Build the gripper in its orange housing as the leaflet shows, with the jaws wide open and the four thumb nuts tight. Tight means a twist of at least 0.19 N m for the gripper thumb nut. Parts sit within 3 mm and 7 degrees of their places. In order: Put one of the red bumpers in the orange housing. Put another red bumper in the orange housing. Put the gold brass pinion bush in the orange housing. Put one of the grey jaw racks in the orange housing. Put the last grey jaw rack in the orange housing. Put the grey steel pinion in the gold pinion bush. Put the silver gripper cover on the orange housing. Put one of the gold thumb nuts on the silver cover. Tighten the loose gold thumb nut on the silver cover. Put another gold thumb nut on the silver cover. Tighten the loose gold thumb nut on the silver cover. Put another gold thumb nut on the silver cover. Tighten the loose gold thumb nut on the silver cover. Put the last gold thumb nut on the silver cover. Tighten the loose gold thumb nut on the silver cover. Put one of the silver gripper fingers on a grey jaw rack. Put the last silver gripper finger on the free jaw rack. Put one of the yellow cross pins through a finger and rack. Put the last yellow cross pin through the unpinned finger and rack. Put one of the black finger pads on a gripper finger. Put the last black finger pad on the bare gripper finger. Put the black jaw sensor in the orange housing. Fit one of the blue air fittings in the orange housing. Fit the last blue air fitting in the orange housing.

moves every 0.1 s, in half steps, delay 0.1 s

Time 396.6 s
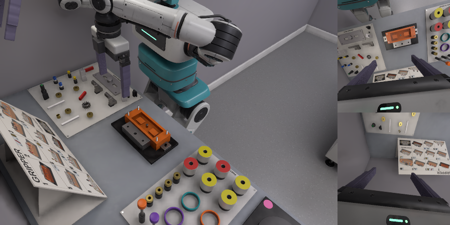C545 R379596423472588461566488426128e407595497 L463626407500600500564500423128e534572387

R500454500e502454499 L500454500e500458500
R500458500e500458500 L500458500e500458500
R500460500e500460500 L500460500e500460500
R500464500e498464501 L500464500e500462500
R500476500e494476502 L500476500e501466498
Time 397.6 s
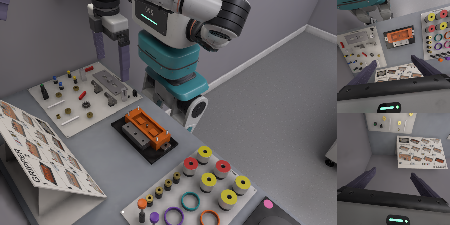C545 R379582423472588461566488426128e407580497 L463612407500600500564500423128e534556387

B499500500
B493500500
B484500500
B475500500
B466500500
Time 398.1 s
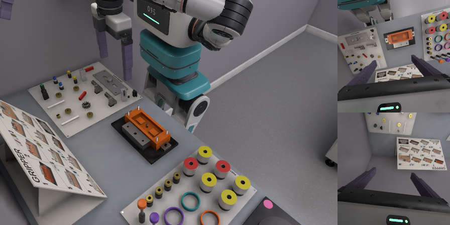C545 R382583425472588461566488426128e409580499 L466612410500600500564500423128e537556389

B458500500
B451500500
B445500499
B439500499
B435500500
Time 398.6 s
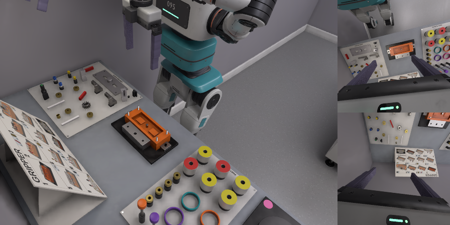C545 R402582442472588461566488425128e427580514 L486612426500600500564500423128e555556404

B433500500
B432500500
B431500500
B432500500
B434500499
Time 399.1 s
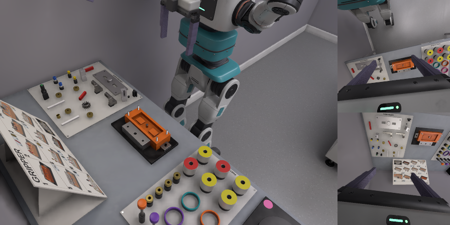C545 R431582466472588461566488425128e456580538 L515612450500600500564500423128e583556427

B438500499
B443500500
B449500500
B455500500
B462500500
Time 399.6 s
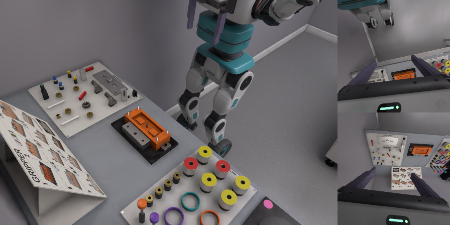C545 R456582486472588461565488425128e481580559 L539612471500600500564500423128e608556448

B471500500
B480500500
B489500500
B496500502
B500500511
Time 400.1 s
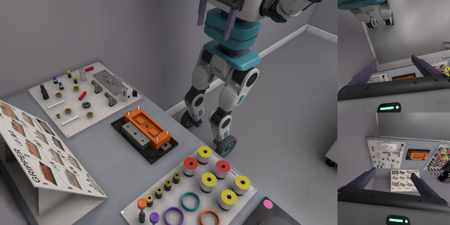C545 R465582494472588461566488425128e492580568 L548612478500600500564500423128e619556458

B501500525
R503498497 B500500540
L504500499 B500500552
L504500499 B500500561
R501500498 B500500567
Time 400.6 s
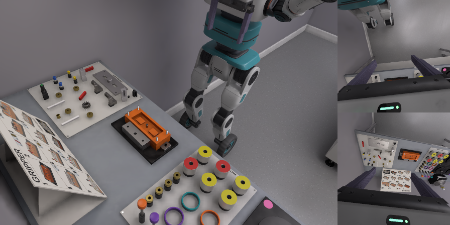C545 R477582476477588458575488435128e494580556 L562612472500600500573500432128e632556460

B499500572
R502500499 B500500573
B500500572
L500500500 B500500567
B500500559
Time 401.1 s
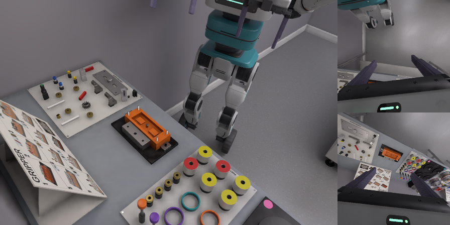C545 R508582446489588453590488457128e503580528 L591612465500600500589500454128e662557473

B500500549
R498500501 B500500538
R496500501 B500500525
L498500501 B501500511
R494500502 L496500501 B505500502
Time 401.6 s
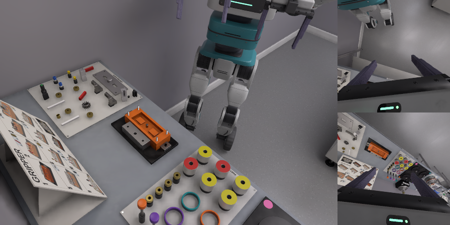C545 R528582434496588452595488471128e512580513 L607612465500600500595500468128e679557485

R496500501 B514500500
B525500501
B536500502
B545500503
B552500503
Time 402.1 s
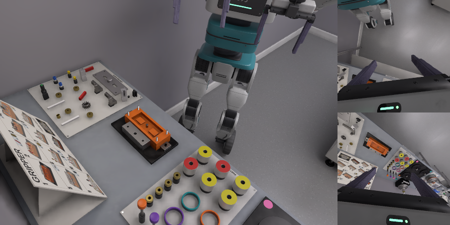C545 R525582423497588452595488472128e509580503 L604612454500600500595500468128e676556476

L499500498 B558501503
B563501504
B566500504
B566500504
B565500503
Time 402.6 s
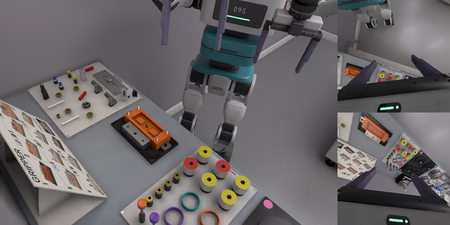C545 R516582389497588452596488473128e500580471 L595612422500600500595500470128e667556447

B563500503
B559500503
B552500503
B544500503
B535500502
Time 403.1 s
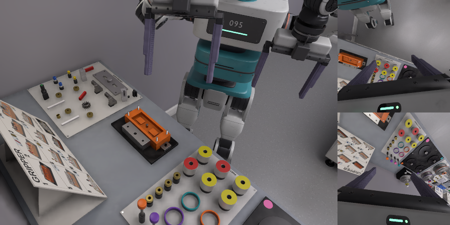C545 R508582358498588452596488474128e491580438 L586612391500600500596500471128e658556416

B526500502
B515500501
hold
hold
hold
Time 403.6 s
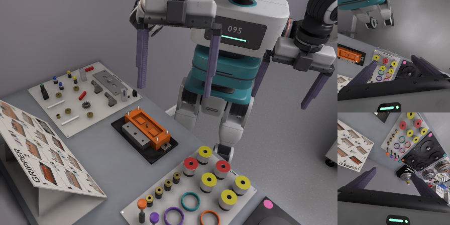C545 R506582349498588452596488474128e488580426 L584612382500600500596500471128e655556405

hold
hold
hold
hold
hold
R494500500
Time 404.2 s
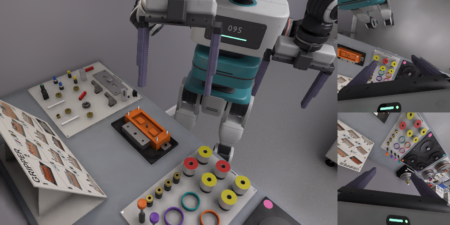C545 R506582349498588452596488474128e488580426 L584612382500600500596500471128e655556405

R484502500
R472502503499500502500
R458504505e470504510
R444506506499502504500e459504517
R430508510500502506500e452506521
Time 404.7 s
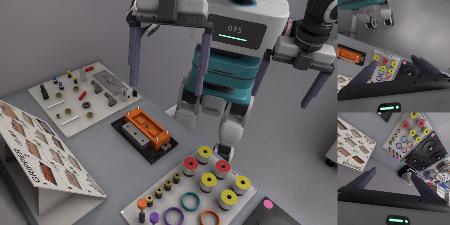C545 R500583349497587452596489475128e484581427 L584612382500600500596500471128e655557405

R419512515500502506500e444510525
R410518519500500506500e438512531
R401524526502500508500e435516538
R394528536504502509500e433516544
R390532545504502509500e427516554
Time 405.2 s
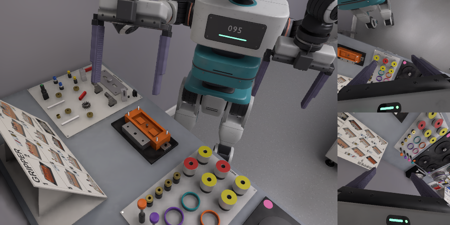C545 R477587354491587451596495473128e468584435 L584612382500600500596500471128e655557405

R387540552506500509500e426516565
R388548562510500508500e431520570
R391556572512500507500e435518575
R395560581514500507500e438520586
R402564592516500504500e445518591
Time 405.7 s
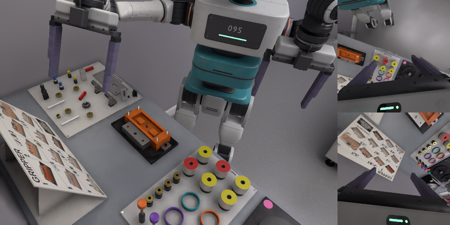C545 R447599370483589458596505473128e449589453 L584612382500600500596500471128e655556405

R410570600517500502500e452524595
R418576606519500501500e460522599
R426578612520500499500e468520599
R437580616520500497500e476518599
R448580619519502495500e484516599
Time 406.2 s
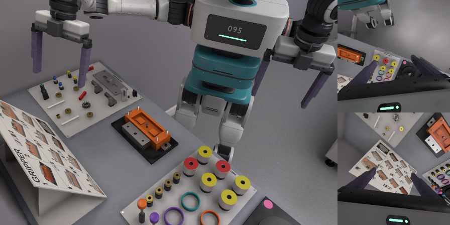C545 R423618398482594472596511475128e436595480 L584612382500600500596500471128e655557405

R461578620521502493500e492516597
R472572615518502491500e500512589
R481566610518502489500e505508583
R490560604515502488500
R498554594513502488500
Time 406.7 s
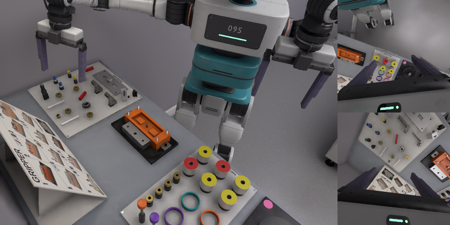C545 R414639429488599488596509475128e435599506 L584612382500600500596500471128e655556405

R503546584512502489500
R507536573510502491500
R507528560508502492500
R508522546506500492500
R504516532505500495500
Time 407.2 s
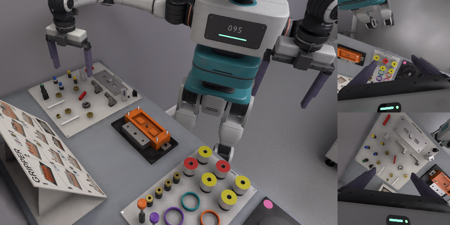C545 R415651451497600498597502474128e439599522 L584612382500600500596500471128e655556405

R505510517e503506512
R502504508
hold
hold
hold
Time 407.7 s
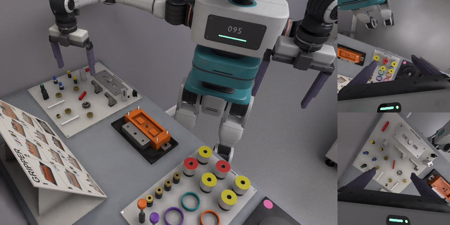C545 R415653456500600500597500474128e440600526 L584612382500600500596500471128e655557405

R500520500500500500460
R500542500500500500460
R500562500500500500460
R500576500
R501582502
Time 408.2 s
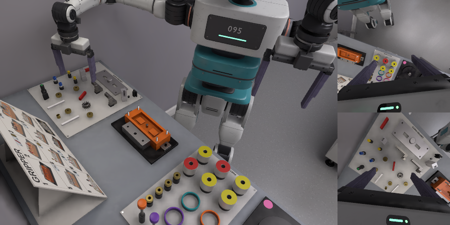C545 R416663456500600500597500474122e440599526 L584612382500600500596500471128e655557405

R501578502500502500460
R500562500500502500460
R499542498498500501460
R500524500498500501460
R501514502500500500460
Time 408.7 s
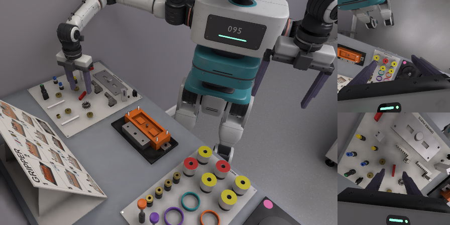C545 R416680456500600500596500474054e440599526 L584612382500600500596500471128e655557405

R500506500500500500472
R499502498
hold
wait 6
R499512498
R499524498498498501500
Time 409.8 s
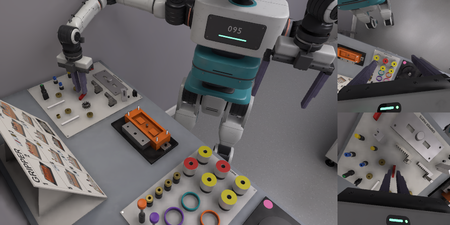C545 R416681456500600500596500473019e440599525 L584612382500600500596500471128e655557405

R500522500
R501512502
R500506500
hold
hold
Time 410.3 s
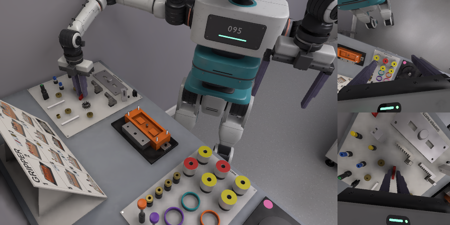C545 R416686456500600500597500474019e440599525 L584612382500600500596500471128e655557405

R500498500500500500482
hold
hold
hold
hold
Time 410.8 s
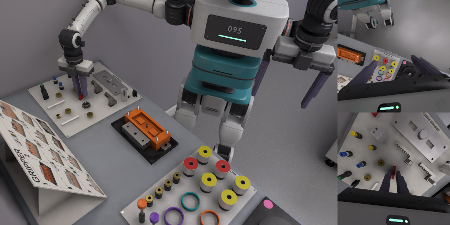C545 R416686456500600500597500474015e440599525 L584612382500600500596500471128e655557405

hold
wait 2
R500472500
R501442498
R511418493
R525412485502504499500
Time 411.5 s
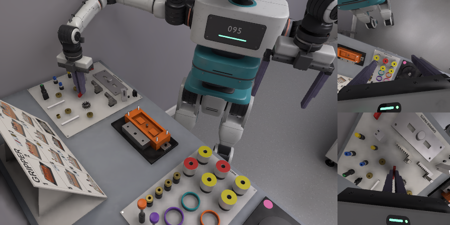C545 R416679456500600499597500474008e440599526 L584612382500600500596500471128e655557405

R552438468502510499500
R576470449501514498500
R590490441501516498500
R594498438499518498500
R592502441499518498500
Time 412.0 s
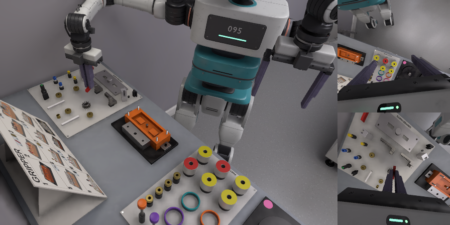C545 R431665445500600500594500465008e438600520 L584612382500600500596500471128e655557405

R592500441499516498500e487506435
R592500439499516498500e489500426 Le502494501
R592500439498516499500e492500421
R592500439498516499500e496502414
R592502441499518498500
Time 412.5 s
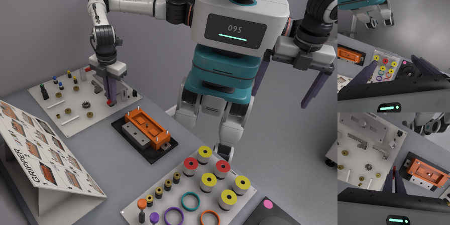C545 R456665429500600500587500451008e434601501 L584612382500600500596500471128e655556405

R592500441499518498500
R592500441499516498500
R592500441498516499500
R592500439498518499500e531498403
R592502441498518499500
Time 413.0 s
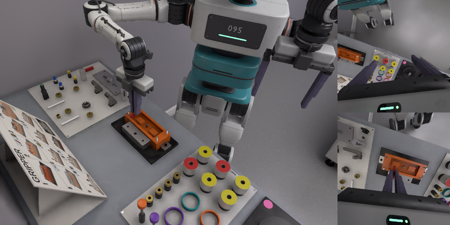C545 R481666412501600499578499437008e438603474 L584612382500600500596500471128e655556405

R585508445498516499500
R560522462499510498500
R530532480499504498500
R512528491498502499500
R505518497
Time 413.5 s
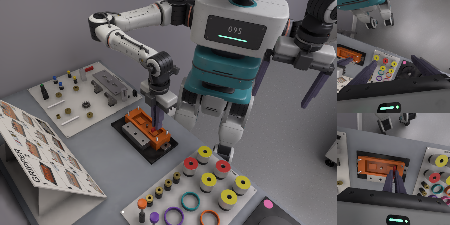C545 R499670400501600499570499429008e447604455 L584612382500600500596500471128e655556405

R503510497
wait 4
R500500500
hold
hold
hold
R500502500503500503500
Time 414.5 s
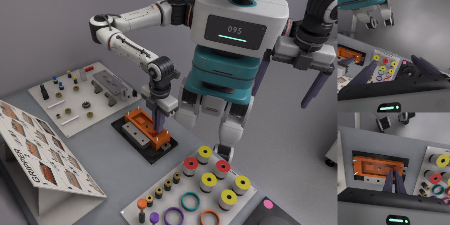C545 R500673400501600498570498428008e447606455 L584612382500600500596500471128e655557405

R500502500505500505500
R499504498505502505500
R499504498505502505500
R500506500
R502510499
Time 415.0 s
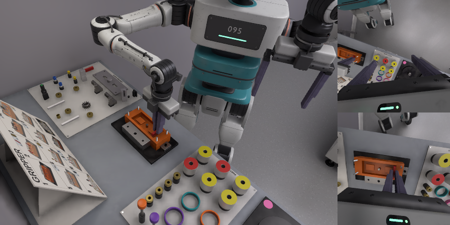C545 R500673399498600503569503428008e449606451 L584612382500600500596500471128e655557405

R501512498
R499512498
R500512500
R500510500
R500506500
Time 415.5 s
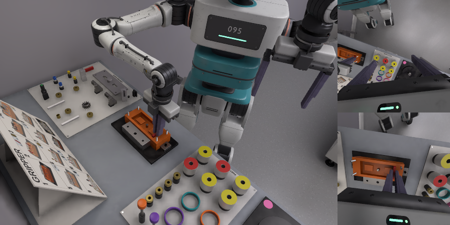C545 R500676399497600503569504428008e450607451 L584612382500600500596500471128e655557405

hold
hold
R500500500500500500510
R500500500500500500508
hold
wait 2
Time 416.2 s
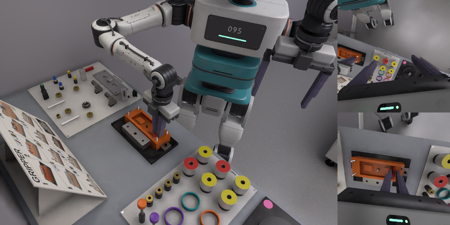C545 R500677399498600503569504428016e450607451 L584612382500600500596500471128e655557405

hold
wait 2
R501474502
R496450507500500500503
R473454532
R449472559e460482562
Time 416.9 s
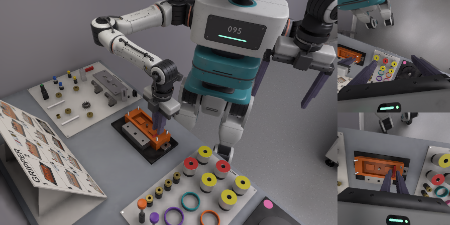C545 R500672400497600503569504428016e449605452 L584612382500600500596500471128e655557405

R435490575e449488590
R431502578e453498599
R432506580e459498606
R432506580
R432504580500500500500
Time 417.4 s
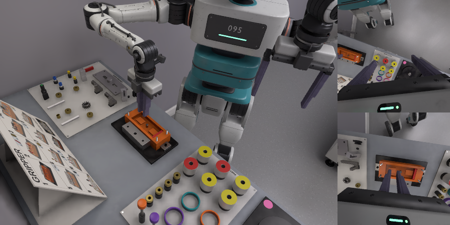C545 R484669419498600502569503428019e437603476 L584612382500600500596500471128e655556405

R432504580
R432506580
R432506580
R432504580502502499500
R432504580
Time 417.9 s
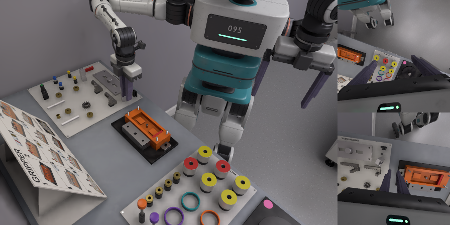C545 R465670441498600501569502428019e435601508 L584612382500600500596500471128e655556405

R432504580500500500500
R432504580500500500500e541494601
R432504580
R430506580
R430506580
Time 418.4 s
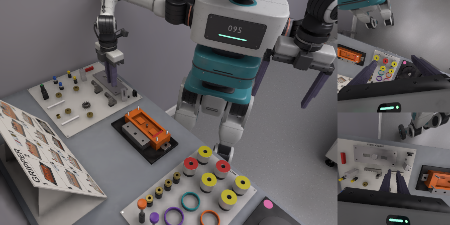C545 R447671463499600501569501427019e446599537 L584612382500600500596500471128e655556405

R432504580500500500500
R432504580e544500550
R432504580
R432506580
R432506580500502500500
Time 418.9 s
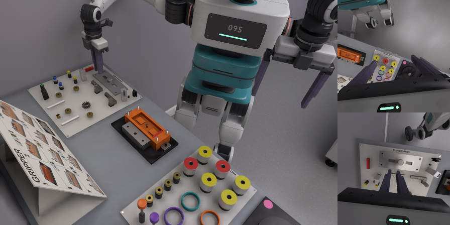C545 R428672485500600500569500427019e458597553 L584612382500600500596500471128e655556405

R431510578e522506519
R438518572
R459530548
R479536524
R492528508
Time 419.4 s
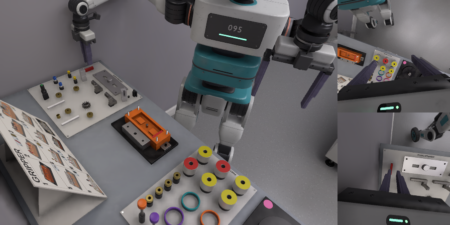C545 R412677504501600500568499427019e463598557 L584612382500600500596500471128e655556405

R497518503
R498510501
R498504501
hold
hold
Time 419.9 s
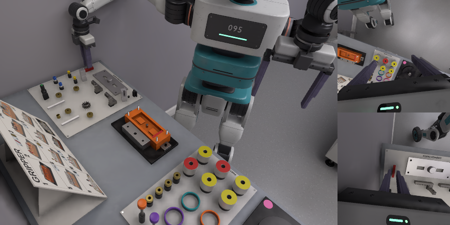C545 R411682505500600500568500427019e463598557 L584612382500600500596500471128e655556405

hold
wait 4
R500512500
R500522500
R500520500
R499512498
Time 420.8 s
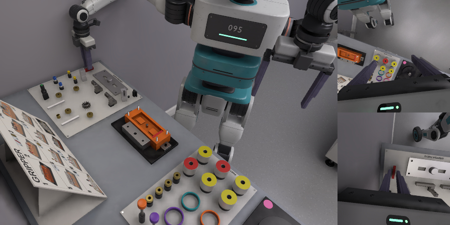C545 R411685505500600500568500427019e463598557 L584612382500600500596500471128e655556405

hold
R500502500
R501500502500500500481
hold
R500500500
hold
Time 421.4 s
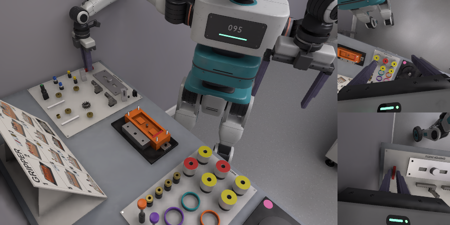C545 R411686505500600500568500427011e462598556 L584612382500600500596500471128e655556405

hold
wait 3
R500474500
R499444498e508498506
R506420492
R516414481
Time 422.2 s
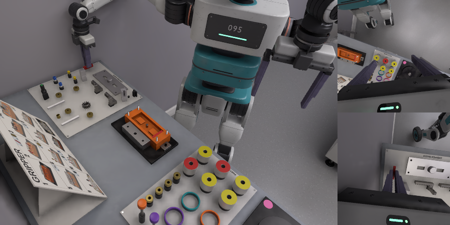C545 R411680505500600500568500427008e463598557 L584612382500600500596500471128e655556405

R536436457
R555466434
R566488421e479502483
R568498418499498498500e470506473
R568500418e464508466
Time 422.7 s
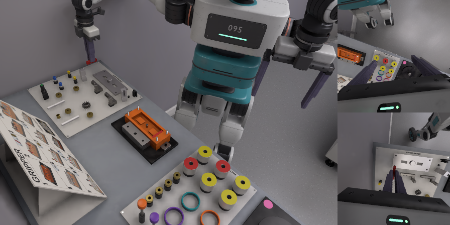C545 R422666492499600501568501427008e461596556 L584612382500600500596500471128e655556405

R568500418
R568502418
R568502418
R568500418
R568500418
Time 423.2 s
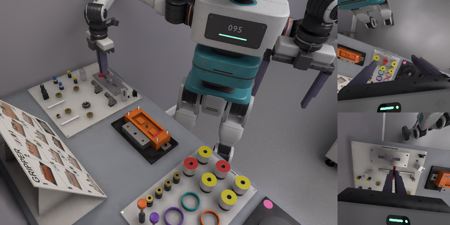C545 R440666469499600501569501427008e450597544 L584612382500600500596500471128e655556405

R568500418
R568500418
R568500418
R566500419
R566500419
